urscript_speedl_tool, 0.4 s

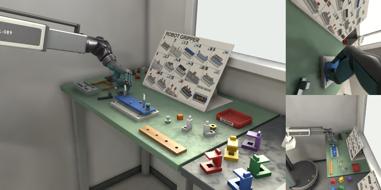R -85 478 1214, 0 90 -44, 99 -5 -11, 14, tips 15 25 122, 15 71 123, 6 36 87, -8 31 78, -18 32 70. Base. Camera 529, 0 38 93, 100 0 0

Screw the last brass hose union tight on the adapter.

speedl(in_tool([-0.001, 0.022, 0.005, 0.00, -0.01, 0.01]), a=5)
rq_move(246)
set_thumb([0.000, 0.000, 0.000])
set_index([0.000, 0.000, 0.000])
set_middle([0.000, 0.000, 0.000])
set_ring([0.000, 0.000, 0.000])
set_little([0.000, 0.000, 0.000])
set_base([0.000, 0.000, 0.000])
